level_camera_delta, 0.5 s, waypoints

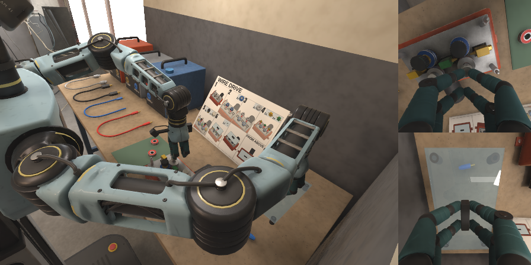R 259 458 388, 0 100 0, -65 0 76, 7, tips 19 -11 130, 19 13 131, -19 12 131, -19 -11 130. L -45 504 559, 3 100 -1, -34 2 94, 3, tips 18 13 130, 19 -7 129, -19 -8 131, -19 5 131. Base. Camera 1456, 3 58 81, 100 -6 0

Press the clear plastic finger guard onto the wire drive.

R500499500500499500493t500525485i500460470m500464474r500533478 L500506499501500500498t500500500i500501500m500506498r500494498 B500500500
